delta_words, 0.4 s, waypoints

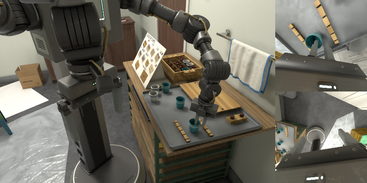R -108 287 347, 0 100 0, -70 0 -72, 110. L 253 649 723, -8 100 5, 86 10 -51, 21. Base. Camera 718, -3 53 85, 100 7 0

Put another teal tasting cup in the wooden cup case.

R right 0 L right 0 close 21 B500500500
